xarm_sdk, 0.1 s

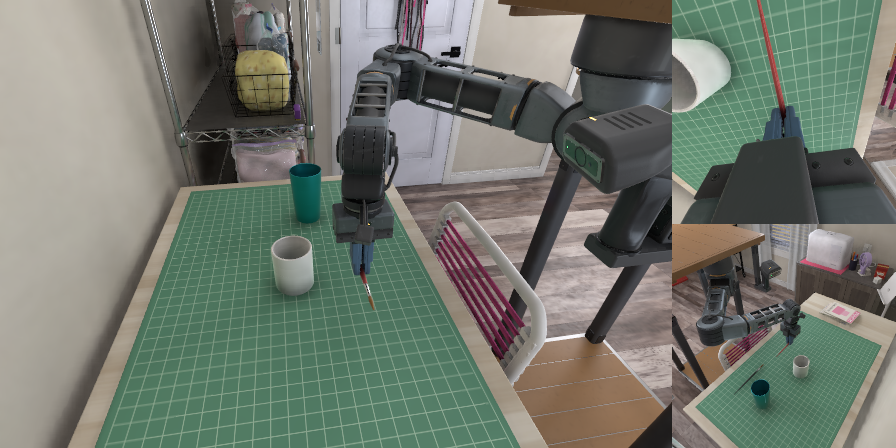R 725 43 101, 0 0 -100, -100 0 0, 8. Camera 840 531 535, -12 -82 -57, -99 15 -1
arm.set_servo_cartesian([725.3, 42.8, 100.9, 179.8, 0.1, -90.0])
arm.set_gripper_position(69)

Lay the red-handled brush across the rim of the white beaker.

arm.set_servo_cartesian([764.4, 18.2, 120.3, 180.0, 0.0, -90.0])
arm.set_gripper_position(0)
